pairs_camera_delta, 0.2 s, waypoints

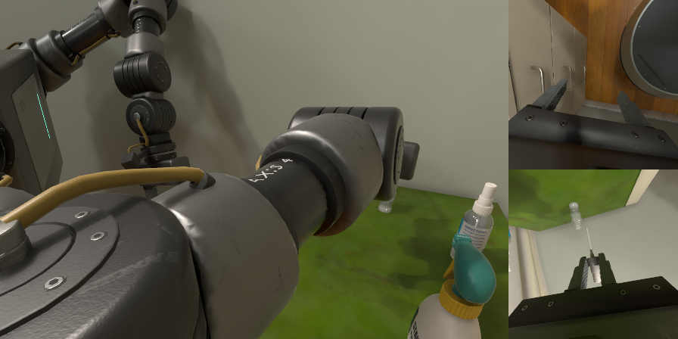R 198 -24 531, 40 -3 92, -90 -20 39, 20. L -166 98 666, 17 97 15, -82 5 57, 93. Camera 964, 1 -90 -44

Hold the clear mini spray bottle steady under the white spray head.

R: position x=+1 y=+0 z=+2 rotation rx=-0.1 ry=+0.0 rz=+0.1 grip=-4 | L: position x=+17 y=+0 z=-15 rotation rx=-3.9 ry=-4.8 rz=-2.9
